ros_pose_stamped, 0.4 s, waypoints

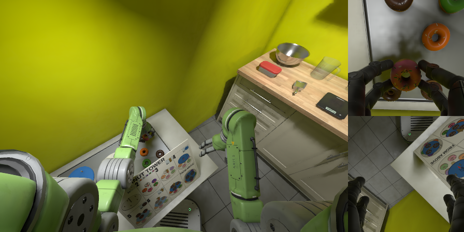R 349 -172 280, 0 0 -100, 0 100 0, 126, tips 18 -74 147, 18 74 147, -18 74 147, -18 -74 147. L 498 224 75, 1 0 -100, -67 74 -1, 38, tips 19 26 146, 18 -28 146, -18 -27 146, -18 27 146. Base. Camera 106 6 884, 58 5 -81, 8 -100 0
right_pose: {position: {x: 0.3488, y: -0.1719, z: 0.2803}, orientation: {x: 0.000, y: -1.000, z: 0.000, w: 0.001}}
right_gripper: {position: 0.1261}
right_thumb: {thumb_x: 0.0184, thumb_y: -0.0738, thumb_z: 0.1467}
right_index: {index_x: 0.0184, index_y: 0.0736, index_z: 0.1467}
right_middle: {middle_x: -0.0184, middle_y: 0.0736, middle_z: 0.1467}
right_ring: {ring_x: -0.0184, ring_y: -0.0737, ring_z: 0.1467}
left_pose: {position: {x: 0.4976, y: 0.2236, z: 0.0747}, orientation: {x: -0.358, y: 0.934, z: -0.003, w: 0.002}}
left_gripper: {position: 0.0382}
left_thumb: {thumb_x: 0.0187, thumb_y: 0.0263, thumb_z: 0.1462}
left_index: {index_x: 0.0184, index_y: -0.0279, index_z: 0.1458}
left_middle: {middle_x: -0.0184, middle_y: -0.0270, middle_z: 0.1464}
left_ring: {ring_x: -0.0184, ring_y: 0.0273, ring_z: 0.1458}
base: {forward: 0.0000, left: 0.0000, turn_left: 0.000}

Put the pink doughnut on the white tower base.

right_pose: {position: {x: 0.3483, y: -0.1719, z: 0.2806}, orientation: {x: 0.000, y: -1.000, z: 0.000, w: 0.001}}
left_pose: {position: {x: 0.4290, y: 0.2357, z: 0.0774}, orientation: {x: -0.358, y: 0.934, z: -0.002, w: -0.001}}
left_gripper: {position: 0.0343}
left_thumb: {thumb_x: 0.0187, thumb_y: 0.0254, thumb_z: 0.1462}
left_index: {index_x: 0.0184, index_y: -0.0258, index_z: 0.1454}
left_middle: {middle_x: -0.0184, middle_y: -0.0234, middle_z: 0.1450}
left_ring: {ring_x: -0.0184, ring_y: 0.0251, ring_z: 0.1455}
